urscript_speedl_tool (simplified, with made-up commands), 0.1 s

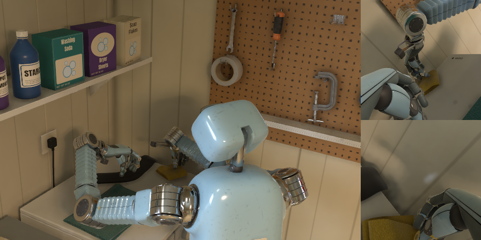R 27 942 1741, -2 100 -8, 20 9 98, 33, tips 16 65 127, 25 114 127, 6 114 127, -11 114 123, -27 118 106. L -171 883 1563, 6 100 6, -72 9 -69, 37, tips 16 -62 127, 24 -116 127, 7 -116 128, -11 -117 122, -27 -120 107. Camera 1836, 2 39 92, 100 -5 0

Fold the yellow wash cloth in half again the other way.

right: speedl(in_tool([-0.022, 0.003, -0.048, -0.11, 0.04, -0.63]), a=5)
right: rq_move(177)
right: set_thumb([0.000, 0.000, 0.000])
right: set_index([0.000, 0.000, 0.000])
right: set_middle([0.000, 0.000, 0.000])
right: set_ring([0.000, 0.000, 0.000])
right: set_little([0.000, 0.000, 0.000])
left: speedl(in_tool([0.000, 0.000, 0.000, 0.00, 0.00, 0.00]), a=5)
left: rq_move(168)
left: set_thumb([0.000, 0.000, 0.000])
left: set_index([0.000, 0.000, 0.000])
left: set_middle([0.000, 0.000, 0.000])
left: set_ring([0.000, 0.000, 0.000])
left: set_little([0.000, 0.000, 0.000])
